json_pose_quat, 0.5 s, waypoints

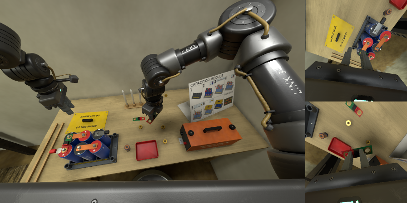R 424 -5 208, 0 0 -100, 82 -58 0, 20. L 405 370 303, -1 0 -100, -94 -35 0, 27. Base. Camera 128 -1 676, 65 -1 -76, -1 -100 0
{"right": {"position": [0.424, -0.005, 0.208], "rotation": [0.001, -0.888, -0.459, 0.000], "gripper": 0.020}, "left": {"position": [0.405, 0.370, 0.303], "rotation": [0.000, -0.821, 0.571, 0.003], "gripper": 0.027}, "base": [0.000, 0.000, 0.000]}

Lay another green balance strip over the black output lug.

{"right": {"rotation": [0.001, -0.886, -0.463, 0.000], "gripper": 0.000}, "left": {"position": [0.405, 0.371, 0.302]}, "base": [0.000, 0.000, 0.289]}
